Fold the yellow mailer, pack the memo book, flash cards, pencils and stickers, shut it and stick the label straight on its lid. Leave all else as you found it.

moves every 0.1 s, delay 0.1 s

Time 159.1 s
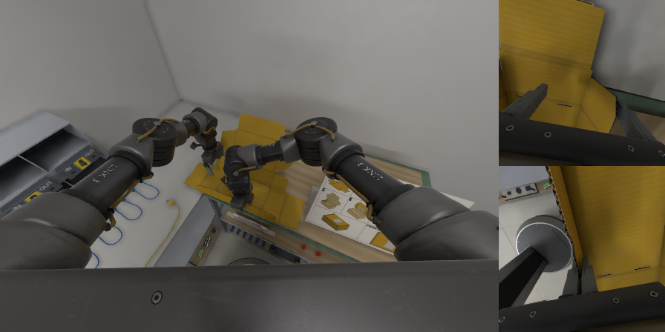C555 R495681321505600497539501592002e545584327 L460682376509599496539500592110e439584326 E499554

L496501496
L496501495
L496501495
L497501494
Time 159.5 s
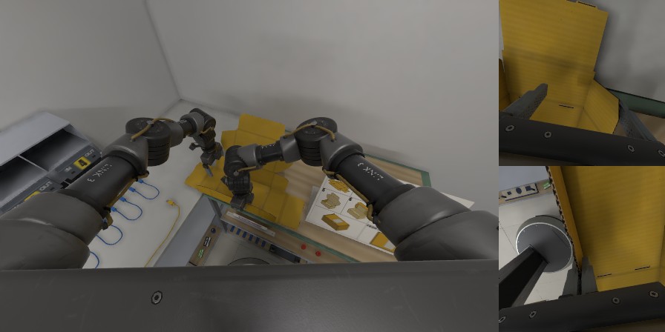C555 R495681321505600497539501592002e545584327 L458682375509599496539500592110e433584326 E499554

L497500494
L497500494
L497499494
L497500494
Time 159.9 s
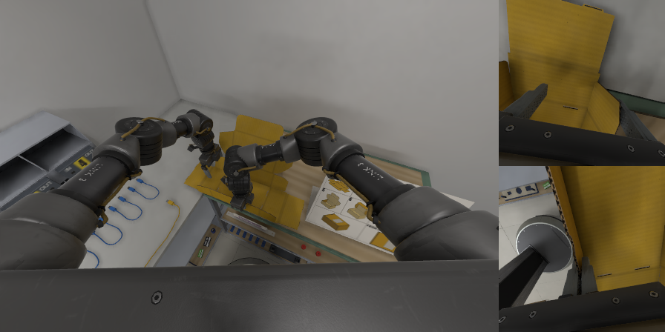C555 R495681321505600497539501592002e545584327 L457682373509599496539500592110e428583326 E499554

L498499494
L498500494
L498499494500501500495
L499499494
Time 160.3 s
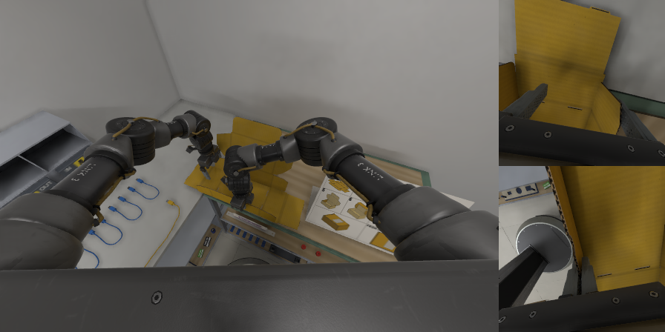C555 R495681320505600497539501592002e545584327 L456682370509600496539500592110e424583326 E499554

L499499494
L500499494
L500499493500500500488
L501499494
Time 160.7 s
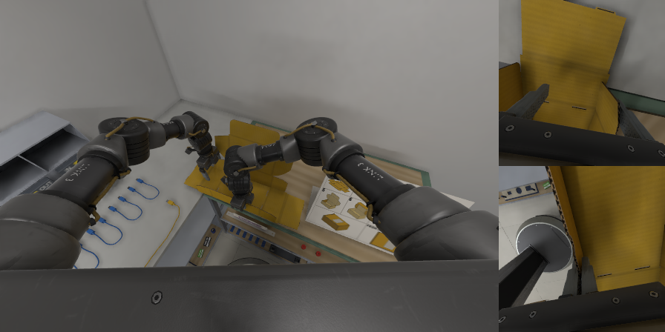C555 R495681320505600497539501592002e545584327 L456681368509599496540500592098e420583325 E499554

L502499494
L503498494500500500489
L504498495
L504499496
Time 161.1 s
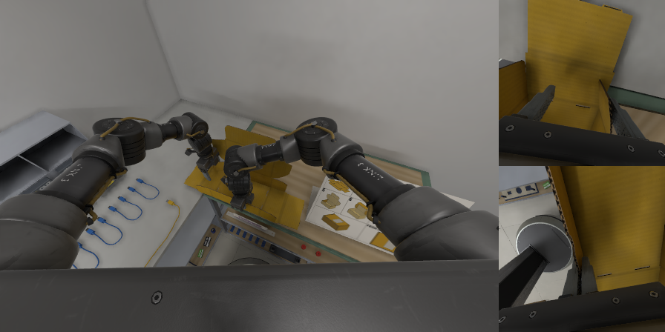C555 R495681320505600497539501592002e545584327 L456681366509600497539499592082e418583325 E499554

L505499496499501500489
L506499496
L507500496
L507500497500500500500
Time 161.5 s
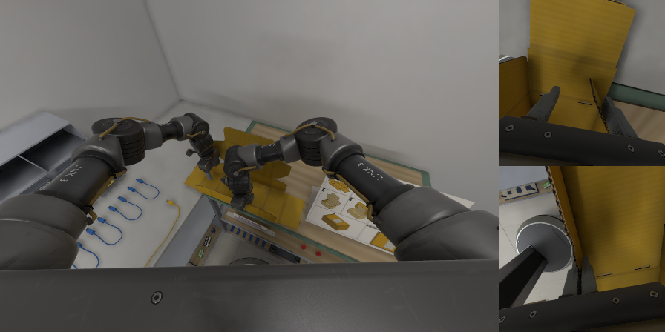C555 R495681320505600497539501592002e545584327 L458681365509600496540500592072e419583325 E499554

L507500496500500500489
L506500497
L505500496
L506500497
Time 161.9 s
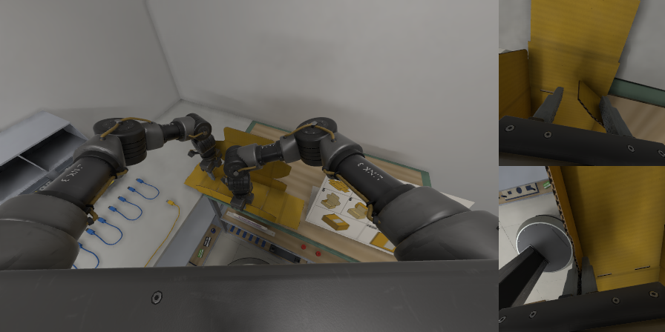C555 R495681320505600497539501592002e545584327 L460681363509600496539500592061e419583325 E499554

L506500496
L506501497500500500494
L506501496
L505500496
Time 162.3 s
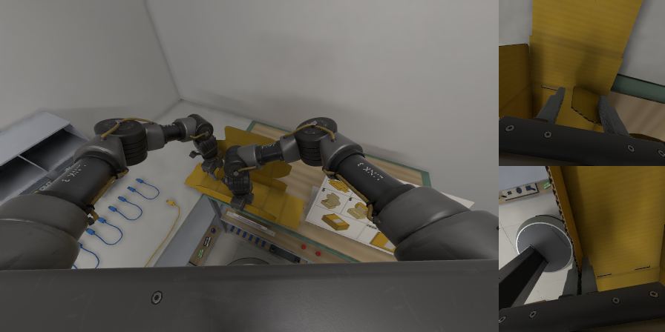C555 R495681320505600497539501592002e545584327 L462681362509600496539500592055e420583325 E499554

L505500496
L505500496
L506500496
L504500497
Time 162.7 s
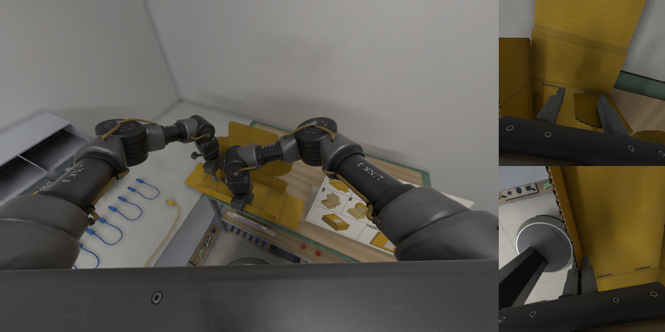C555 R495681320505600497539501592002e545584327 L464681360509600496539500592055e420584325 E499554

L502500498
hold
hold
hold
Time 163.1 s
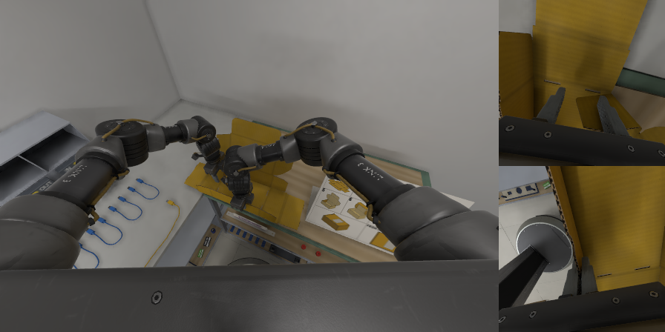C555 R495681320505600497539501592002e545584327 L465681360509600497539500592055e420584325 E499554

L502500499
L504500497
L505500496
L505500495499501499500
L505500495
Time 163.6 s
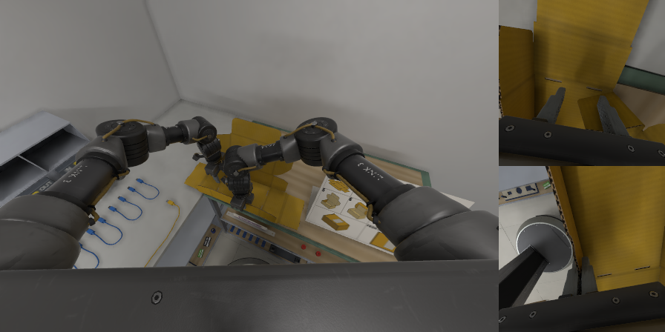C555 R495681320505600497539501592002e545584327 L467681359509600496539500592055e420584325 E499554

L506500496
L506501497500500500500
L507501498
L507501498
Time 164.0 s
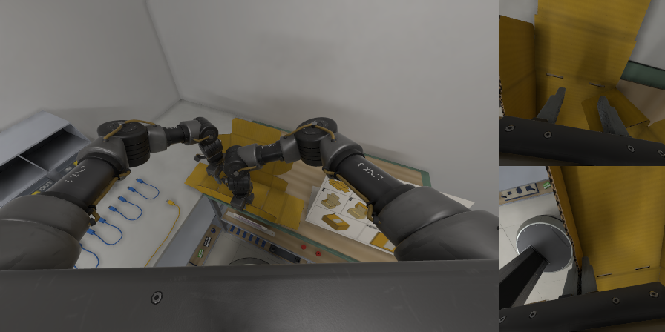C555 R495681320505600497539501592002e545584327 L469681357509599496540500592055e421584325 E499554

L507501499
L507501500
L507501500
L507501500
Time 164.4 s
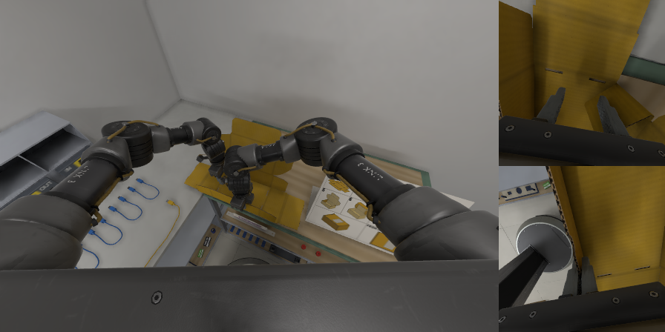C555 R495681320505600497539501592002e545584327 L472681357509599496540500592055e423585325 E499554

L507501499
L506501500
L506501501
L506501502
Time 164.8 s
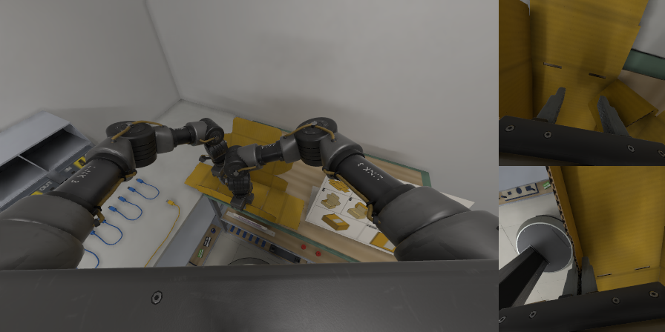C555 R495681320505600497539501592002e545584327 L474681357509599496540500592054e426585325 E499554

L507501502
L506501502
L506501502
L506501501
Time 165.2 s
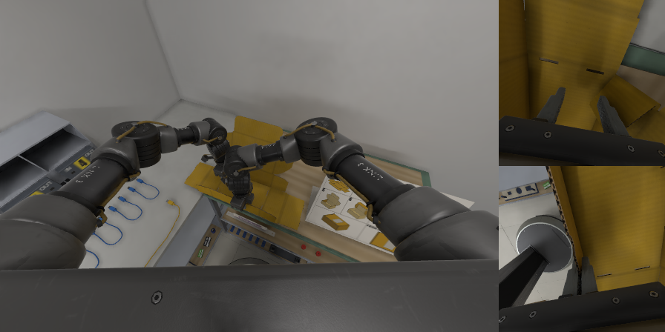C555 R495681320505600497539501592002e545584327 L476682358509599496540500592054e428585325 E499554

L506501501
L506501502
L506501503
L506501502
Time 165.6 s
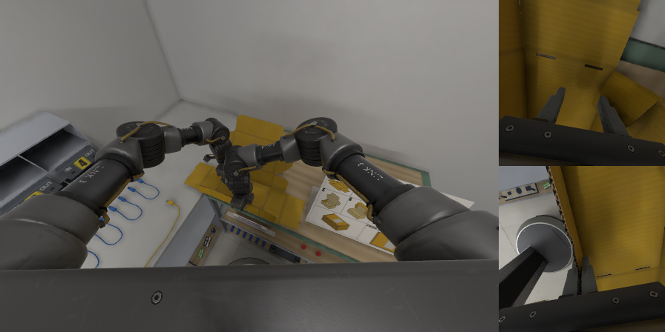C555 R495681320505600497539501592002e545584327 L479682358509599496540500592054e431586326 E499554

L504501502
hold
hold
L500500500
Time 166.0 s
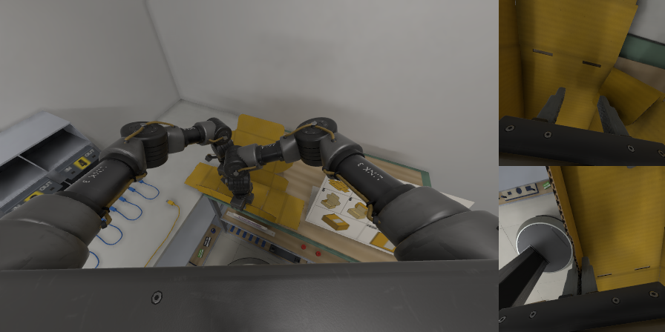C555 R495681320505600497539501592002e545584327 L480682359509599496540500592054e433586326 E499554

hold
L498499499
L491498497
L483496496
L474496497500499500500
L471497501
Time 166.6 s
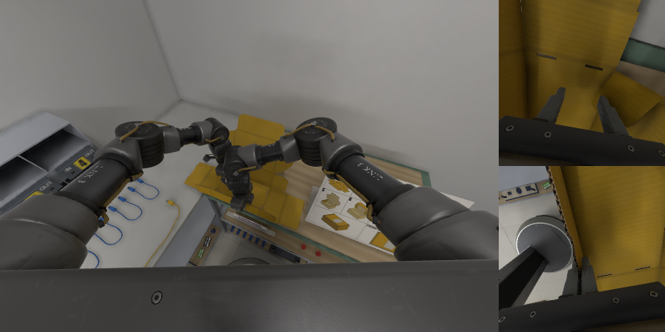C555 R495681320505600497539501592002e545584327 L475681358509599496540500592054e426585325 E499554

L472498509
L475499516500500500521
L476500519
L476498515
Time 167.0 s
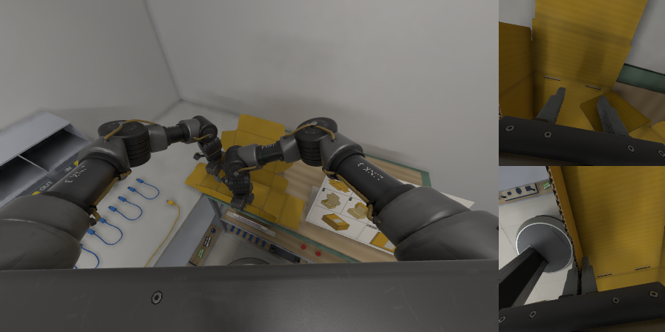C555 R495681320505600497539501592002e545584327 L465680361509599496539500592055e421584325 E499554

L476490506
L477482498500500500467
L477478495
L478479492500500499460
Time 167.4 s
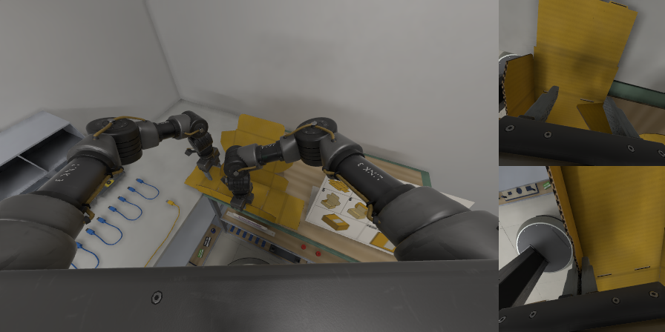C555 R495681320505600497539501592002e545584327 L456676363509599496539500592067e412580324 E499554

L480483486499500498469
L483489478498500496474e465492489
L484492474497500495500
L484492473497500495490
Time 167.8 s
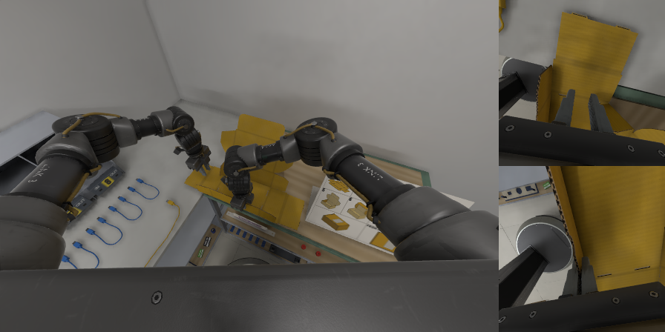C555 R495681320505600497539501592002e545584326 L448670357513599495539500592020e398577320 E499554

L484493473497500495500
L484492473498500495491
L483492474498500494500
L486494476498500495500
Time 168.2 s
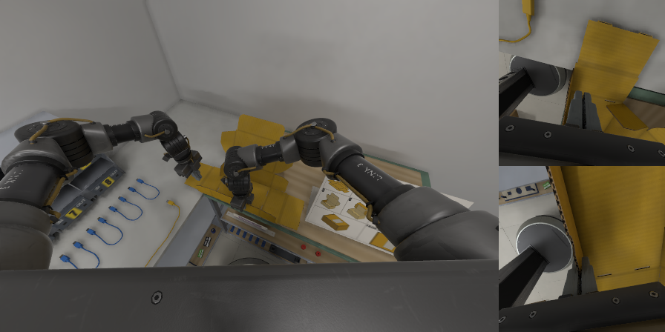C555 R495682320505600497539501592002e545585326 L442667346519598492539499592000e385577313 E499554

L493502480498500497500
L501509484
L506513487
L506515489
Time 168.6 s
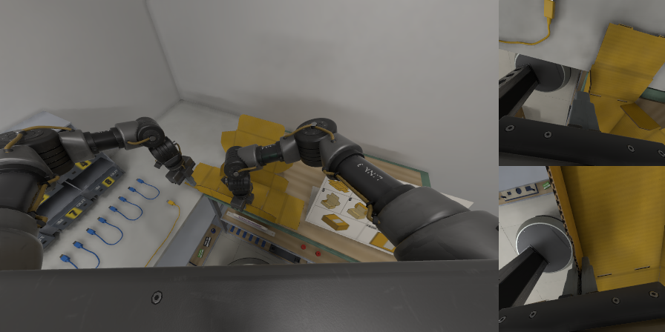C554 R495682320505600497539501592002e545585327 L440668339523597491539500592000e381579309 E499554

L506518494
L505522500
L505525505
L505523505
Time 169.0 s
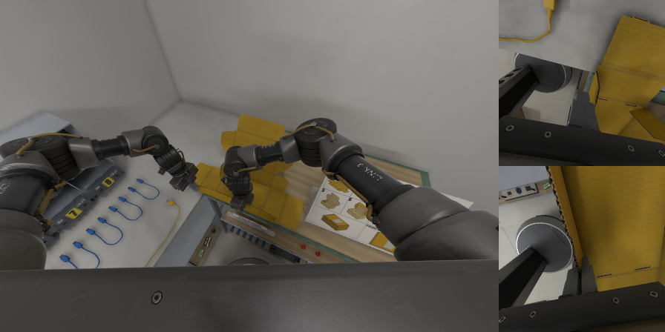C554 R495682321505600497539501592002e545585327 L442676337523597491539500592000e384584310 E499554

L503515503
hold
hold
hold
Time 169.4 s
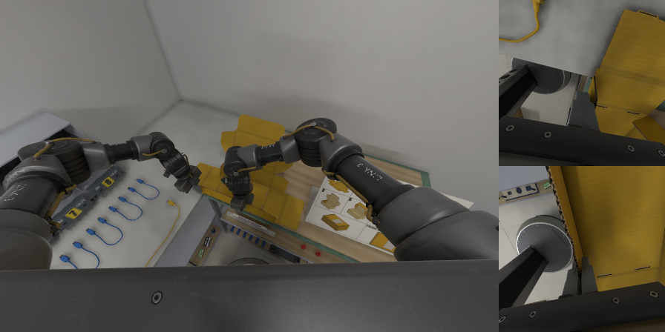C555 R495682320505600497539501592002e545585326 L443681338523597490539500592000e385586310 E499554

hold
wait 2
L500499501
hold
hold
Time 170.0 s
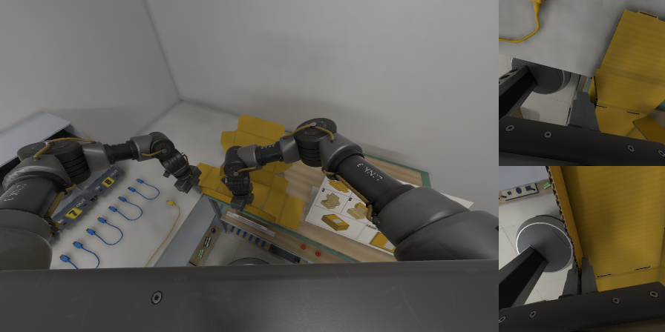C555 R495682320505600497539501592002e545585326 L443681338523597491539500592000e385586310 E499554

hold
L500501501
L501501503
L501502505500501500500
L502502505
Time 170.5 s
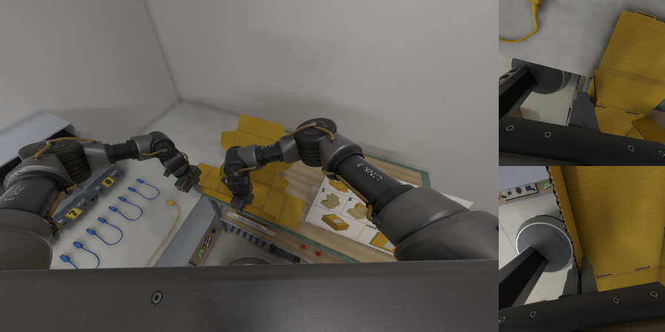C555 R495682320505600497539501592002e545585326 L443681339523597490539500592000e386586310 E499554

L502501506
L502500506
L502500506
L502500506
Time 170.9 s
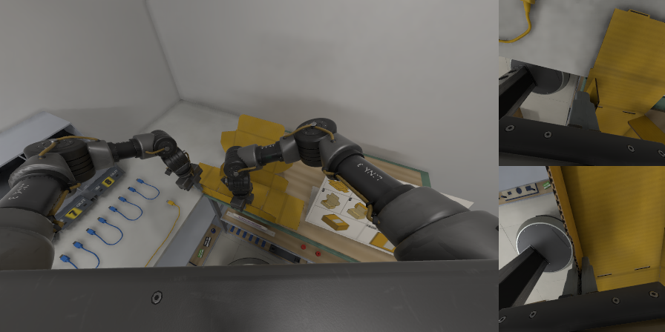C555 R495682320505600497539501592002e545585326 L444681341523597490540500592000e388586312 E499554

L502500507
L502500507
R500501500 L503500506
L503500506
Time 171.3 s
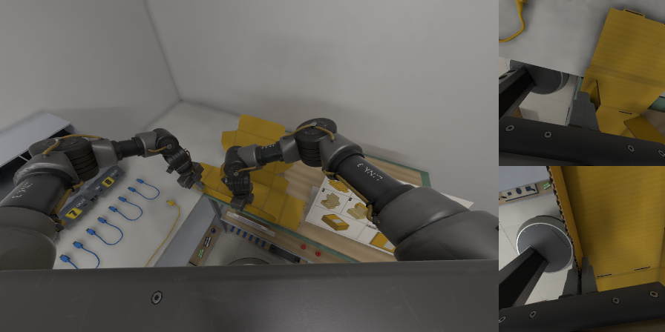C555 R495682321505600497540501592002e545585326 L445681344523597490540500592000e390586313 E499554

L504500506
L503499506
L503499506
L504500505
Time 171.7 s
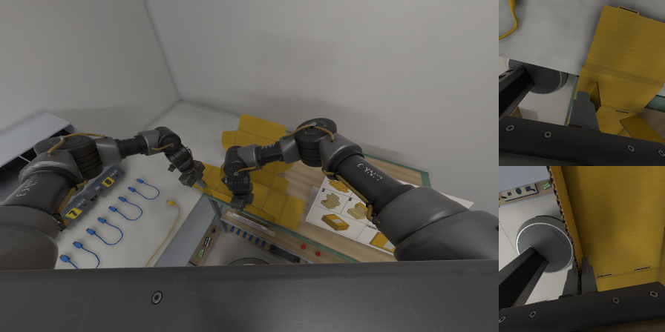C555 R495682321505600497540501592002e545585326 L446681345523597490540500592000e391586314 E499554

L505500505
L505500505
L505500505
L504501505
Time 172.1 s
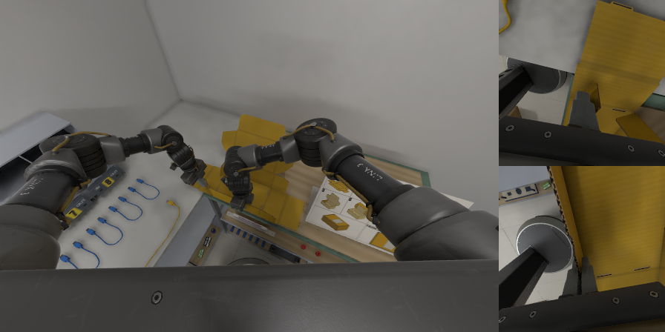C555 R495682321505600497540501592002e545585326 L448681348523597490540500592000e394586315 E499554

L504501505
L505500504
L506500504
L506500503
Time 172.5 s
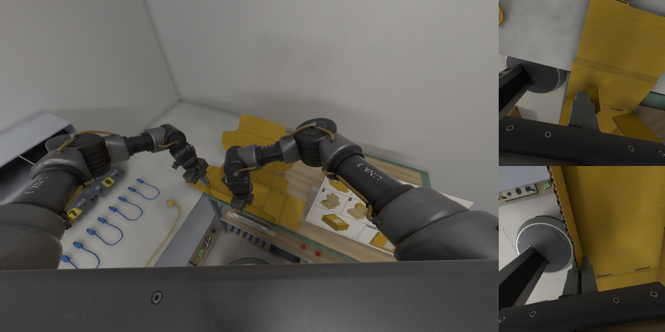C555 R495682320505600497540501592002e545585326 L449681349523597490540500592000e396586316 E499554

L506500504
L506500503
L506500503
L506500503
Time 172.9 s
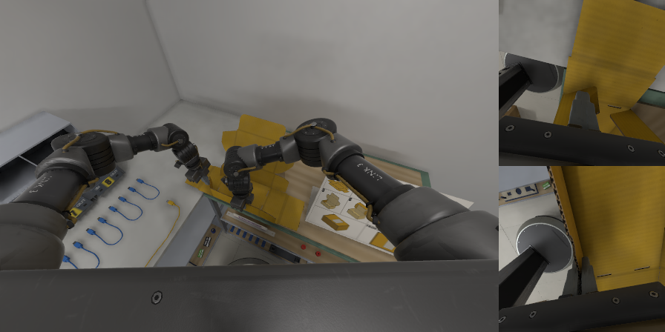C555 R495682321505600497540501592002e545585326 L451681350523597490540500592000e398586317 E499554

L506500503
L507500502
L507500501
L507500501
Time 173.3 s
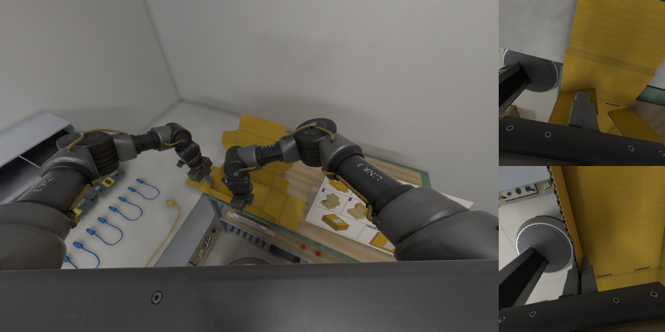C555 R495682320505600497540501592002e545585326 L454681351523597490540500592000e401587318 E499554

L507500502
L507500501
L507500501
L506500500
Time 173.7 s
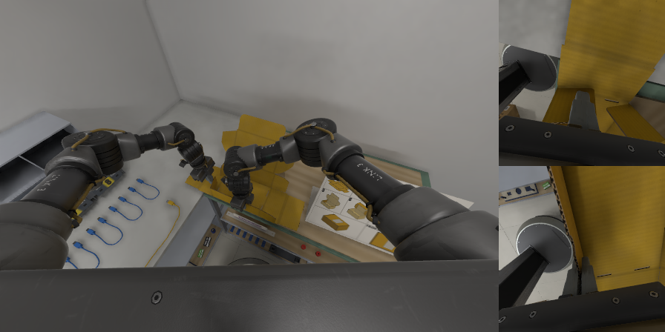C555 R495682320505600497540501592002e545585326 L456681351523597490540500592000e403587319 E499554

L506500500e505497504
L507500499
L507500499
L506500498
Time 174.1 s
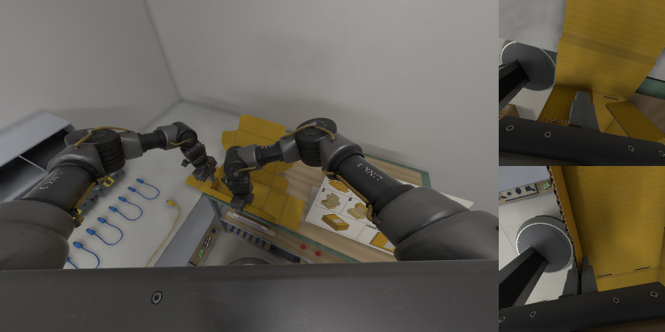C555 R495681320505600497540501592002e545585326 L459681351523597491540500592000e404586320 E499554

L506500499
L506500499
L507500499
L507500498
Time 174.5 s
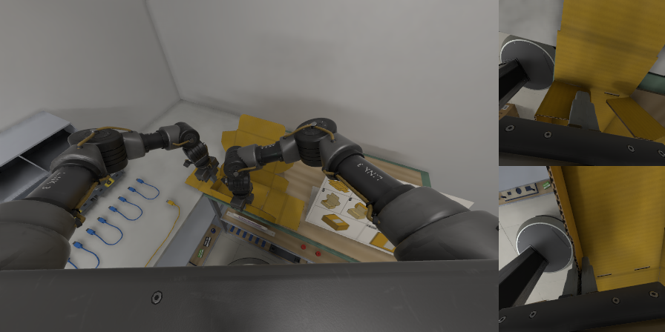C555 R495681320505600497540501592002e545585326 L461681351523597491540500592000e406586320 E499554

L507500498
L507500498
L507500498
L507500497
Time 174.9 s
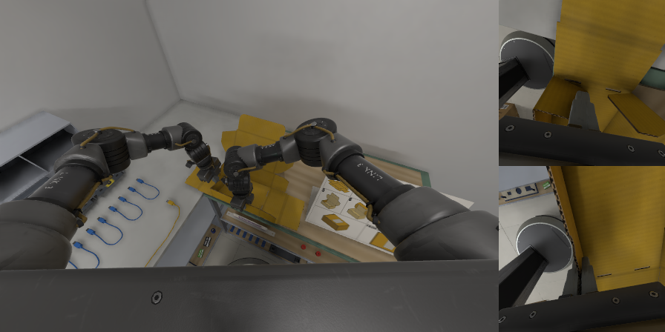C555 R495681320505600497540501592002e545585326 L464681350523597490540500592000e407587321 E499554

L506500497
L506500497
L506500496
L506500496
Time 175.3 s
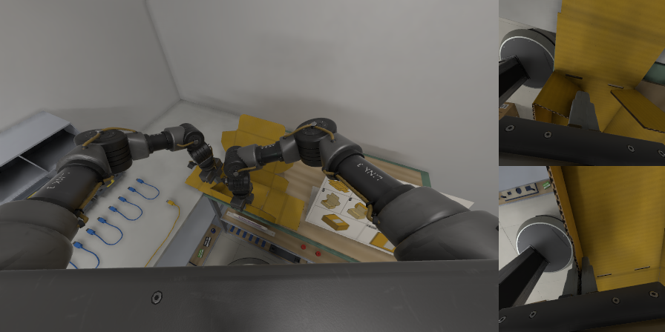C555 R495681320505600497540501592002e545585326 L466681349523597490540500592000e408587321 E499554

L505500496
L505500496
L505500495
L505500495
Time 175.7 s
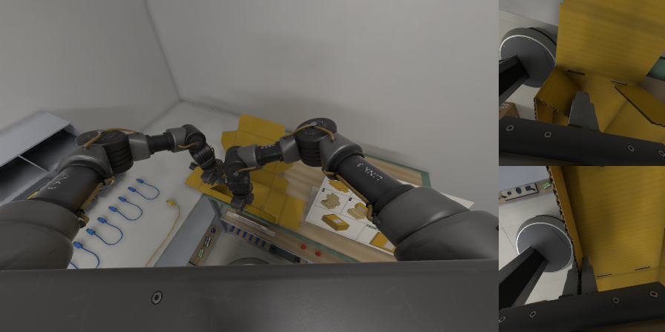C555 R495681320505600497539501592002e545585326 L468681347523597490540500592000e408588321 E499554

L504500496
L504500496
L504500496
L504500495
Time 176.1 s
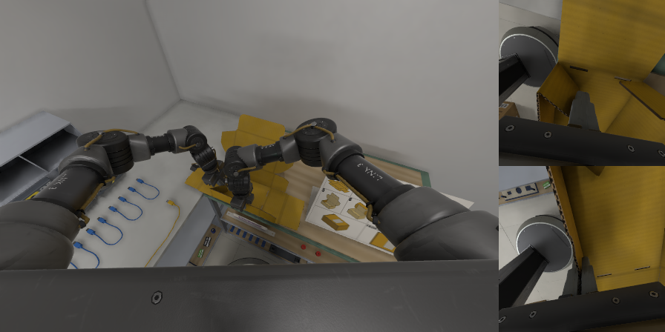C555 R495681320505600497539501592002e545585326 L469681346523597491540500592000e408588320 E499554

L503500494
L503500494
L502500494
L502500494
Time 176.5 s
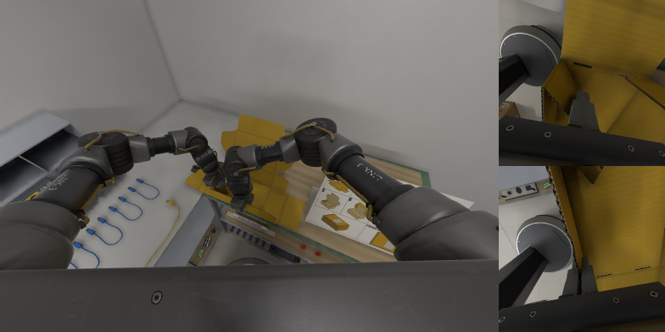C555 R495681320505600497539501592002e545585326 L471681343523597491540500592000e408589320 E499554

L502500494
L502501494
L502501494
L501500494
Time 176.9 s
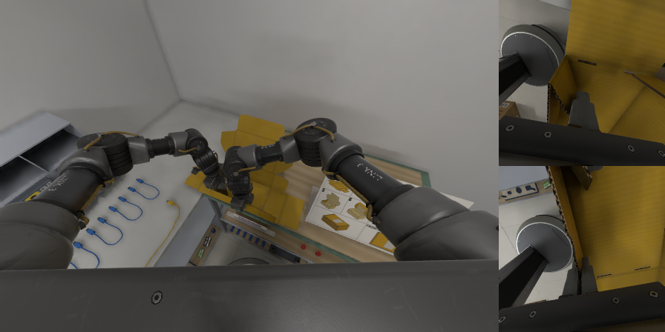C555 R495681320505600497539501592002e545585326 L471681341523597490540500592000e407590320 E499554

L501500497
hold
hold
L496499509
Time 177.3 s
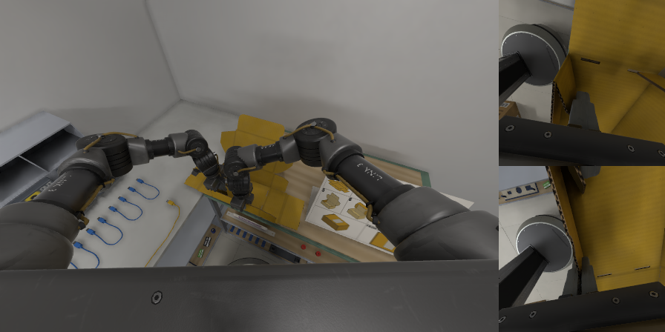C555 R495681320505600497539501592002e545585326 L472681340523597490540500592000e407590319 E499554

L494497516
L502499515
L515502505
L524503499
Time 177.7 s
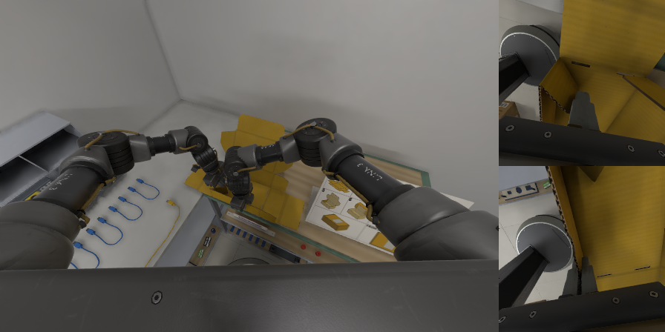C555 R495681320505600497539501592002e545584326 L473681345523597490540500592000e411589321 E499554

L525503498
L518506501
L512509503
L508510503
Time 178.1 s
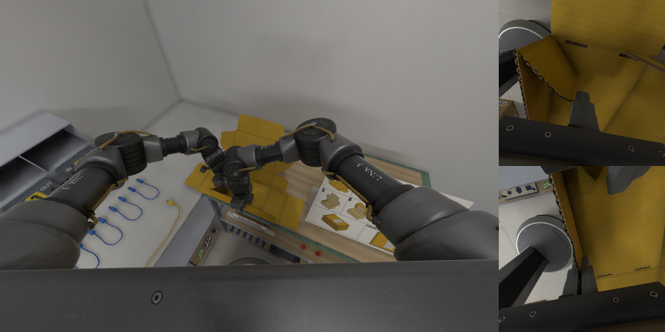C555 R495681320505600497539501592002e544584326 L480683345523597490540500592000e417591322 E499554

L508510503500500500500
L508511503
L508510504
L506506502
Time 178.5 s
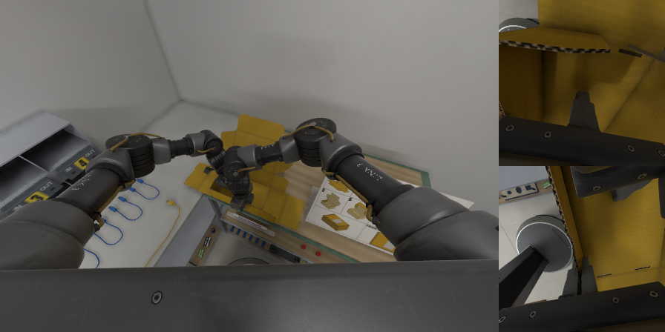C555 R495681320505600497539501592002e544584326 L483687346523597490540500592000e422593322 E499554

hold
hold
L500500500
hold
L500501500
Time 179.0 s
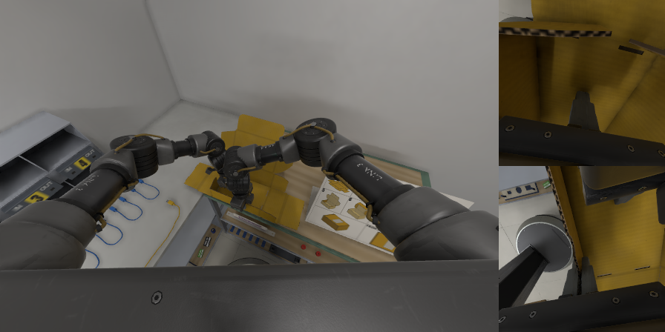C555 R495681320506600497539501592002e544584326 L484688346523597490540500592000e423594322 E499554

L500503500
L500505500
L501505500
L501505500
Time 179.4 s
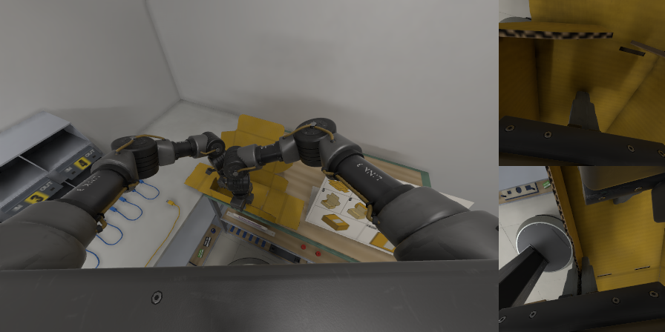C555 R495681320506600497539501592002e544584326 L484689346523597490540500592000e424594321 E499554

L500505500
L499505500
R500500500500500500500 L500500500
hold
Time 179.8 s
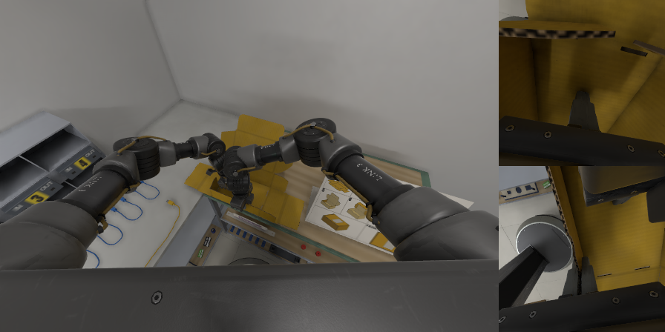C554 R495681321506600497539501592002e544585327 L484690346523597490540500592000e424595321 E499554

hold
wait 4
L499502500
L499505500
L499507500
